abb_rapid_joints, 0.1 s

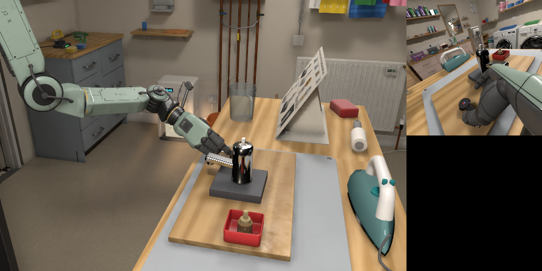R joints -28 6 76 -59 -60 145, 653 116 70, 75 17 -64, 22 -98 0, 46, tips 19 11 149, 19 101 150, 8 53 89, -14 49 80. Torso joints 841. Base. Camera 521 -963 607, 6 91 -42, 100 -6 0
MoveAbsJ [-28.2,5.8,76.1,-59.3,-60.0,144.7], vmax, fine, tool0;
g_MoveTo 46.1;
Set_thumb [19.4,11.4,148.7];
Set_index [19.0,100.6,149.6];
Set_middle [8.3,52.6,89.4];
Set_ring [-13.9,48.7,79.8];
Set_torso [840.6];
Set_base [0.0,0.0,0.0];

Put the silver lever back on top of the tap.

MoveAbsJ [-28.3,6.7,74.3,-59.7,-60.1,145.8], vmax, fine, tool0;
g_MoveTo 45.3;
Set_thumb [19.4,13.5,148.7];
Set_index [19.0,98.7,149.6];
Set_middle [8.3,52.6,89.5];
Set_ring [-13.9,48.7,79.9];
Set_base [0.1,0.0,0.0];
